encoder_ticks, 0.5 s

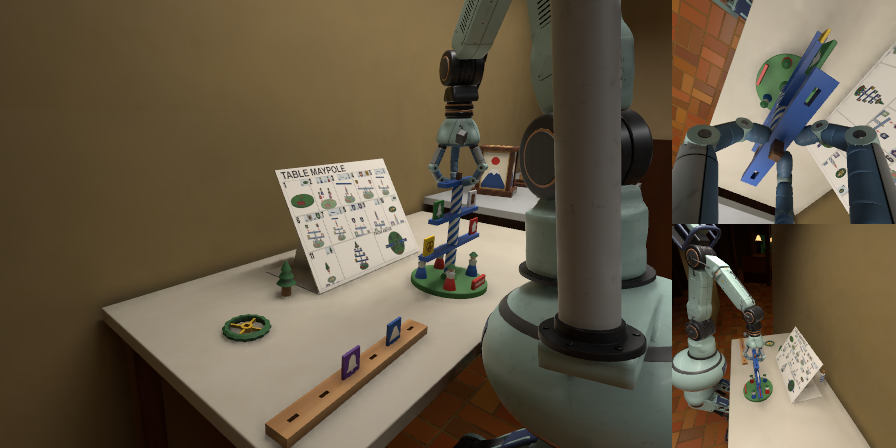R joints 38 0 127 4 44 -42, 251 -223 242, -2 -6 -100, 100 2 -2, 26, tips 0 -24 132, 17 10 132, -17 10 132. Torso joints 224. Base. Camera -168 641 393, 65 -71 -26, -74 -68 2
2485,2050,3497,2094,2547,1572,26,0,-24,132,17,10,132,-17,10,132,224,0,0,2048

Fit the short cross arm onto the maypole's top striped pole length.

2485,2050,3498,2095,2546,1571,45,0,-32,132,26,15,132,-26,15,132,224,0,0,2048
